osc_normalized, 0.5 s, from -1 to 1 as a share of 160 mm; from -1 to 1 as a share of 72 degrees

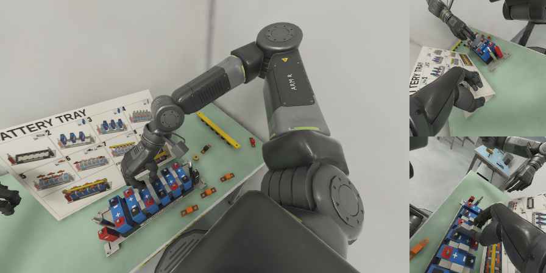R 316 -55 132, -9 4 -100, 14 99 3, 7, tips 14 35 124, 24 56 125, 7 58 125, -10 43 56, -22 42 51. L 459 238 154, -1 0 -100, 26 97 0, 23, tips 15 -28 124, 24 -66 125, 6 -65 125, -10 -40 66, -21 -39 59. Base. Head -42 45. Camera 86 -54 531, 48 -47 -74, -67 -74 5

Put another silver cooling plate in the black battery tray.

[0.036, 0.004, -0.060, -0.002, -0.004, -0.001, 1.00, 0.010, 0.006, 0.000, 0.000, 0.000, 0.000, 0.000, 0.000, 0.000, 0.000, 0.000, 0.000, 0.000, 0.000, 0.000, 0.000, 0.000, 0.000, 0.000, 0.000, 0.000, 0.54, 0.000, 0.000, 0.000, 0.000, 0.000, 0.000, 0.000, 0.000, 0.000, 0.000, 0.000, 0.000, 0.000, 0.000, 0.000, 0.000, 0.000, 0.000, 0.000, 0.000]
